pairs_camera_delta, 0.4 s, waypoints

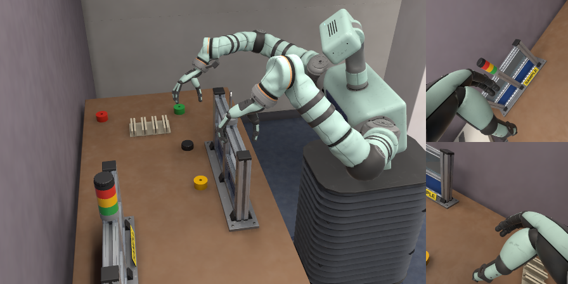R -88 -152 1738, 6 98 21, -98 10 -15, 71, tips 12 -2 105, 17 81 105, 3 81 106. L 66 -12 1186, 1 85 53, 100 -3 3, 59, tips 10 -4 104, 18 -76 105, 4 -75 105. Base. Camera 1142, 0 -81 -58

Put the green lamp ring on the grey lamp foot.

R: position x=-61 y=-22 z=+136 rotation rx=-1.4 ry=+6.3 rz=+4.5 grip=+1 thumb thumb_x=+0 thumb_y=+0 thumb_z=-1 middle middle_x=+0 middle_y=+0 middle_z=+0 | L: position x=+0 y=+0 z=+0 grip=-1 thumb thumb_x=+0 thumb_y=+1 thumb_z=+0 index index_x=+0 index_y=+1 index_z=+0 middle middle_x=+0 middle_y=+0 middle_z=+0 | base forward=+0 left=+0 turn_left=+0.0
